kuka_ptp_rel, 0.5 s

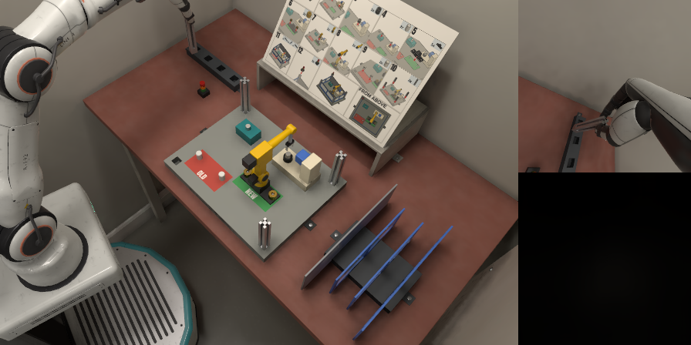R joints -25 24 74 15 64 -95, 651 383 188, 24 0 -97, 9 100 2, 4, tips 22 47 176, 23 82 178, 9 63 89, -14 60 80, -31 59 73. Torso joints 425. Base. Camera 288 -578 956, 28 45 -85, 85 -53 0

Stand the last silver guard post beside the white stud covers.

PTP_REL {A1 -3.49, A2 -16.28, A3 20.56, A4 -19.14, A5 -19.28, A6 48.43}
GRIP(0.0)
